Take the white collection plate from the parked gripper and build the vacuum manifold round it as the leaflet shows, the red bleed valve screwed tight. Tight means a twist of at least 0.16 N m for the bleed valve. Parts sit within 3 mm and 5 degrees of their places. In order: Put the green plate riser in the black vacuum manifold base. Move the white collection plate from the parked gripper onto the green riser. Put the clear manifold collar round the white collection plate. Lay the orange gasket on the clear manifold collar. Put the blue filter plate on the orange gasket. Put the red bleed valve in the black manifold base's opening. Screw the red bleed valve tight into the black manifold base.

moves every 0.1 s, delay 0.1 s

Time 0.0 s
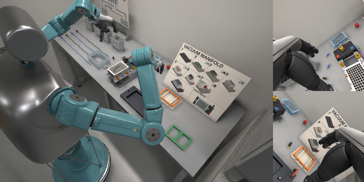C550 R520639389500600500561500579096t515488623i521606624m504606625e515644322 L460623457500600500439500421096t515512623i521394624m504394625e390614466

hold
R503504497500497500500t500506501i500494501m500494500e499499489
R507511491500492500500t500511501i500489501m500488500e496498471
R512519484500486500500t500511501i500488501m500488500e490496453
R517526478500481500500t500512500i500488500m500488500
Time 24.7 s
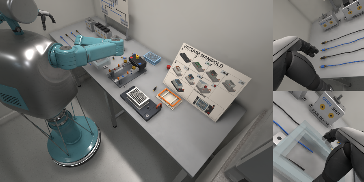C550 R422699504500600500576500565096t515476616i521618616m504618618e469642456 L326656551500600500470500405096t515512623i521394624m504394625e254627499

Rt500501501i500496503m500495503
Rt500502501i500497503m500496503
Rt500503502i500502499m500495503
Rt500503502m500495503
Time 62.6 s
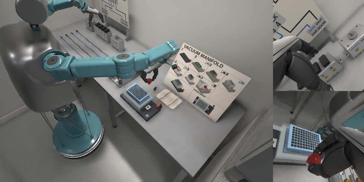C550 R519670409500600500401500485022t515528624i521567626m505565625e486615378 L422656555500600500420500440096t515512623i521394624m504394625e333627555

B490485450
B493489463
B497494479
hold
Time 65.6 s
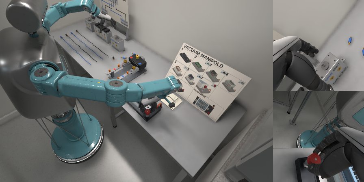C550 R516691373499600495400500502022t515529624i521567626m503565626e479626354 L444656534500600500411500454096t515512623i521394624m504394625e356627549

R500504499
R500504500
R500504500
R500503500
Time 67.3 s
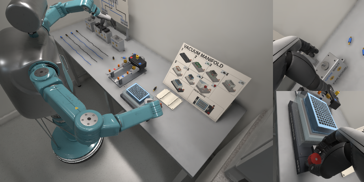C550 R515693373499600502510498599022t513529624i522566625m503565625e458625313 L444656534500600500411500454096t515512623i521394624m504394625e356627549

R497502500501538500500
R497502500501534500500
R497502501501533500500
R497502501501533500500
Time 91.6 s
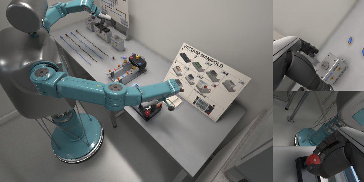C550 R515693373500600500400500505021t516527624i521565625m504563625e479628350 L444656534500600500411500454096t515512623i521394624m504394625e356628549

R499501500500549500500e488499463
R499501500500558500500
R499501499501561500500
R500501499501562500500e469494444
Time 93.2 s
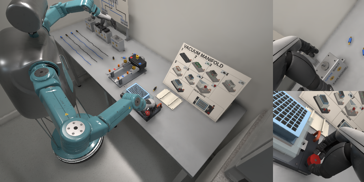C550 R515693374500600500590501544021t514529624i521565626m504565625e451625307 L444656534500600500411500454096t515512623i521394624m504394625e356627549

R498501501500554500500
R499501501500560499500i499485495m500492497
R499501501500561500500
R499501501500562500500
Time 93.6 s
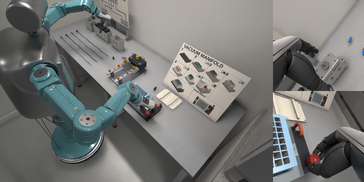C550 R515693374500600501596500473021t515529624i521566626m504564625e461624316 L444656534500600500411500454096t515512623i521394624m504394625e356627549

R499501501499562500500t504518494e530503546
R499501501499555500500t501509498i500493498m501497499
R499500501499546501500t499500500i500500501m500501500
R499500501499530501500t499499500i500501500
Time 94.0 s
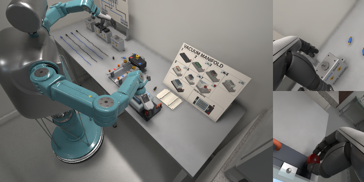C550 R515693374500600501543500410021t516529624i521566626m503564625e473626333 L444656534500600500411500454096t515512623i521394624m504394625e357627549

R499499501499514500500t499498500i499501500m500502500
Rt500498500i499501499m500502500
R499498500t500497500i500502500m500503500
R500498500501491500500t500493500i500506499m500508500
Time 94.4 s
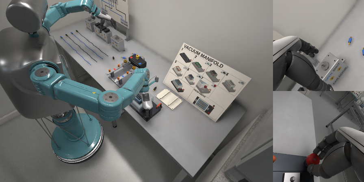C550 R515693374500600499517499401026t515526625i521569626m503566625e475627339 L444656534500600500411500454096t515512623i521394624m504394625e356627549

R500498500501476500500i500506499
R500498499500460500500i500504499m501505500e488492474
R500499500500448500500i500501500
R500500500500442500500i500499500
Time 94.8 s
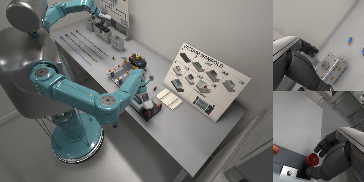C550 R515692374500600500547500412039t515520625i521575625m504574625e472626333 L444656534500600500411500454096t515512623i521394624m504394625e356627549

R499500499500440500500
R499500499501439500500
R499500499501439500500
R500499499501445499500
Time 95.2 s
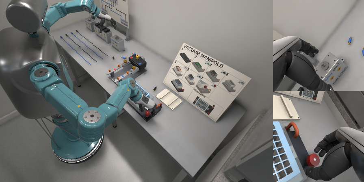C550 R515692374499600499598501479040t515520624i521574625m504574625e460625315 L444656534500600500411500454096t515512623i521394624m504394625e356627549

R501499499501453500500
R501500499501459500500
R502500499501462500500
R502500499501463500500
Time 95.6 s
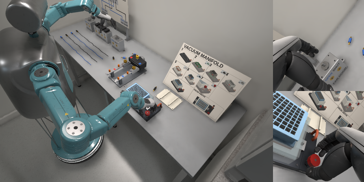C550 R514692374499600499587501549040t515520624i521574625m504574625e451624306 L444656534500600500411500454096t515512623i521394624m504394625e356627549

R502499499501464500500
R501499500500464500500
R501500499500462500500e516496512
R501500500500460500500
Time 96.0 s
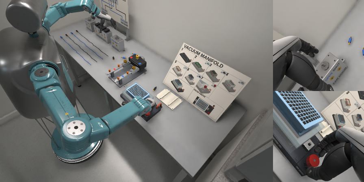C550 R515692373500600499551501586040t515520625i521574625m504574625e452625307 L444656534500600500411500454096t515512623i521394624m504394625e356627549

R502499500501457500500e523504522
R501501500500450500500
R501501499500443500500
R501500500500439500500
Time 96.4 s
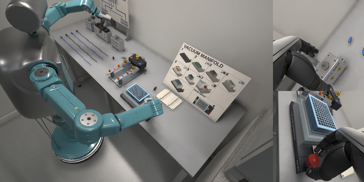C550 R515692373500600500490500599040t515520625i521574625m504574625e462626317 L444656534500600500411500454096t515512623i521394624m504394625e356627549

R500500501500439500500
R500501501499439500500e529501559
R499502502499441500500t500504500i500497500m500498500
R499502502498449500500t500509500i500492500m500494500
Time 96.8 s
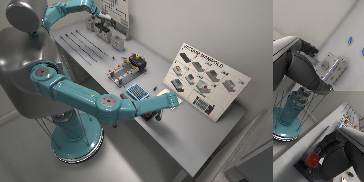C550 R516692372500600502417499556038t515520625i521574625m504571625e475628339 L444656534500600500411500454096t515512623i521394624m504394625e356627548

R499503501498461500500t500512500i500489500m500489500
R500503500498478499500t500512500i500489500m500489500
R499502501t500499499m500495500
Rt500506498i500498499m500501499
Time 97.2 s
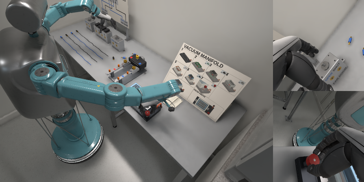C550 R515693373499600501400499503023t515526625i521566626m504563626e479629351 L444656534500600500411500454096t515512623i521394624m504394625e356627548

Rt501515495i499494497m500500498
Rt502523493i499491496m500498498
Ri499489497m500496499
Rt502520494m500495499
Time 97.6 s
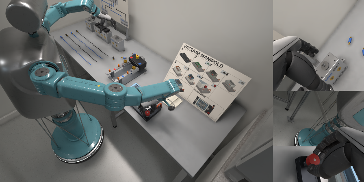C550 R515693373500600500400500502022t515527624i521566625m504563624e479629351 L444656534500600500411500454096t515512623i521394624m504394625e356627549

R499500499500509500500t502523493i499486496m500494498e499496495
R499500499500523500500t502525492i499485495
R500500499500539500500t503525492m501495498
R499501499500552500500
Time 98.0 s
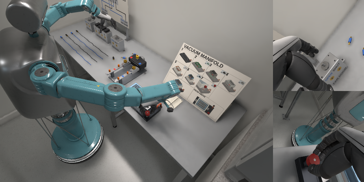C550 R515693373500600500401500516021t514528624i521565625m503562624e478628349 L444656534500600500411500454096t515512623i521394624m504394625e356627549

R499501499500560500500e479496446
R499501499500562500500
R499500499500562500500
R498500499500562500500
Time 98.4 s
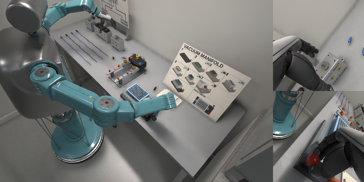C550 R515693373500600499443501582021t513528624i521565625m504563625e471627329 L444656534500600500411500454096t515512623i521394624m504394625e356627549

R498500499501557500500t506525492
R498501499501550500500
R498501499501545500500
R497501500501541500500
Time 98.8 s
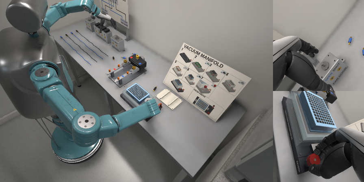C550 R515693373500600499521501598021t513528624i521565625m504563625e457625312 L444656534500600500411500454096t515512623i521394624m504394625e356627549

R497501501501537500500t507524492m500493497
R497501501501535500500
R497501501501535500500
R497501501500537500500
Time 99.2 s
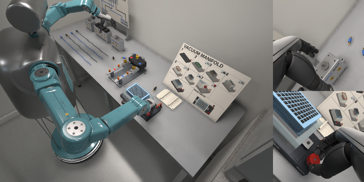C550 R515693373500600500569500572021t513529624i521566625m504563625e451625306 L444656534500600500411500454096t515512623i521394624m504394625e356627549

R497501502500538500500
R498501502500540500500e513499510
R498501502501548500500
R498501502501556500500
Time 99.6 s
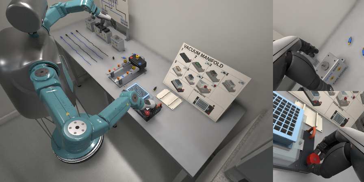C550 R515693373500600499597500526021t514529624i521567625m503563625e453625308 L444656534500600500411500454096t515512623i521394624m504394625e356627549

R499501502500560500500e537501539
R500501502499562500500t510522492i499483494
R500500501499562500500t513522493
R499500500499560500500e527504544
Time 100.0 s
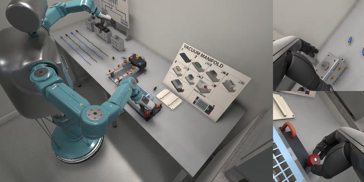C550 R515693374500600501584501446020t510530624i522566625m504565625e466625322 L444656534500600500411500454096t515512623i521394624m504394625e356627549

R498500500499546500500
R500500501499531500500t513523492
R498500500499523500500
R500500501500521500500
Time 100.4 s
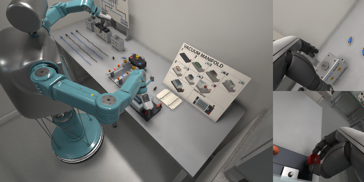C550 R515694374500600500533500406020t513529624i523566625m504564625e474627336 L444656534500600500411500454096t515512623i521394624m504394625e357627549

R501500501500521500500
R501500501500522500500
R500500500500492500500t514523492
hold
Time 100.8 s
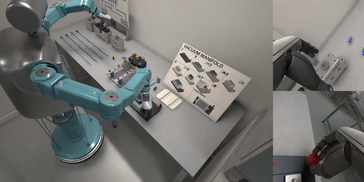C550 R515694373499600500504500400019t510530624i523566625m504562624e476629341 L444656534500600500411500454096t515512623i521394624m504394625e356627549

Ri497481494m500497499
hold
hold
R503500501500509499500
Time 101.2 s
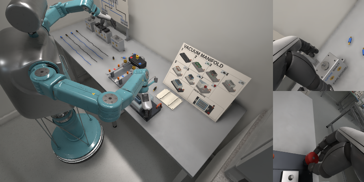C550 R514694373499600499519500402018t515530624i520567625m504560623e475629338 L444656534500600500411500454096t515512623i521394624m504394625e356627549

R503500501500517499500
R503500501500521499500
R503500500501520499500e505497512
R504500500501513499500
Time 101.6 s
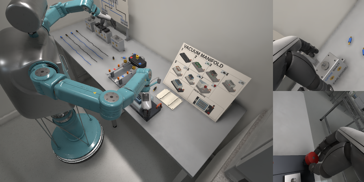C550 R514694374499600499500499400018t513531624i520567625m504559623e476630341 L444656534500600500411500454096t515512623i521394624m504394625e356627549

hold
hold
R501501500500500500500
hold
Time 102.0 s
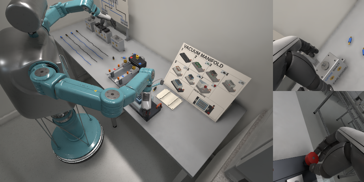C550 R514694374499600500489500401018t512530624i520567625m504559623e477629343 L444656534500600500411500454096t515512623i521394624m504394625e356627549

hold
Rt512520493i501482494m501499499
R504500499t510517494i501485495
R505500499t504507498i500493498m500499500
R506500499t499500500i499500500m499501501
R506499499500501498500t500499500i499501500m499502501
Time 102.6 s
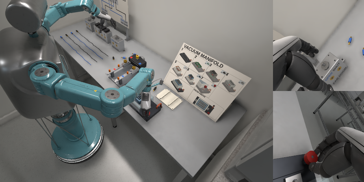C550 R513694374498600500490499401016t514531624i520567625m504557622e477629343 L444656534500600500411500454096t515512623i521394624m504394625e356627549

Rt501499500i500502500m500503500
Rt502499500i500502500m500503500
Rt502497500i500504500m500505500
Rt503489500i501510500m500514501
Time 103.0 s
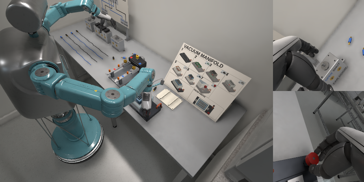C550 R515693374500600500488499401022t512528624i519570625m504561623e477629343 L444656534500600500411500454096t515512623i521394624m504394625e356627549

Rt503487500i501508500m501517501
Rt502491500i501504500m501512501
Rt500497500i501499500m500504501
Ri501498500
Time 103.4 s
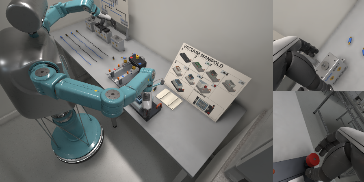C550 R515693374500600500489500401046t515517624i520578625m504577624e477629343 L444656534500600500411500454096t515512623i521394624m504394625e356627549

hold
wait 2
R500491499500499500500
R501479498500496500500e499483495
R503468494500488500500e497470489
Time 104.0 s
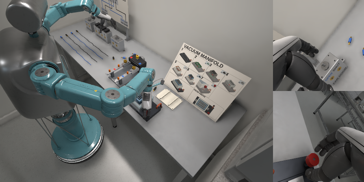C550 R515692373500600500489500401045t515517624i521577625m504577625e477628343 L444656534500600500411500454096t515512623i521394624m504394625e356627549

R504462488500480500500e492463481
R505464483500473501500e487471473
R507469480500468501500e482483466
R507475479500466500500e479493463
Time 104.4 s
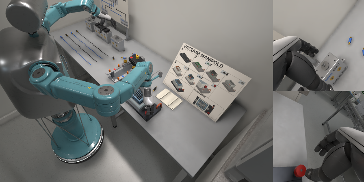C550 R517678369500600500516500401045t515517624i521577625m504577625e473615335 L444656534500600500411500454096t515512623i521394624m504394625e356627548

R507478479500466500500e476499462
R507481480500467500500e475502465
R507485481500468500500
R505492485500475500500
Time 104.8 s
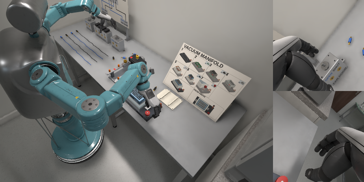C550 R520668361500600500561500421045t515517624i521577625m504577625e464614320 L444656534500600500411500454096t515512623i521394624m504394625e356628549

R503499489500483500500
R502501495500491499500
hold
R500500500500499500500
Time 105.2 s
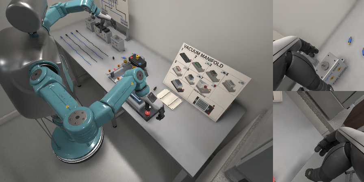C550 R521666356500600500580500440045t515517624i521577625m504577625e457616312 L444656534500600500411500454096t515512623i521394624m504394625e356627549

hold
hold
hold
hold
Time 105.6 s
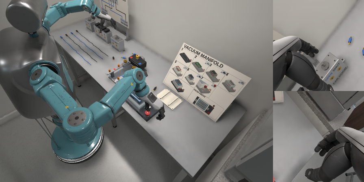C550 R521666356500600500581500441045t515517624i521577625m504577625e457617311 L444656534500600500411500454096t515512623i521394624m504394625e356627549

hold
hold
hold
hold
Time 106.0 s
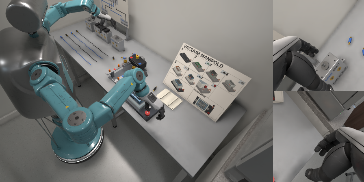C550 R521666356500600500581500441045t515517624i521577625m504577625e457617312 L444656534500600500411500454096t515512623i521394624m504394625e356627549

hold
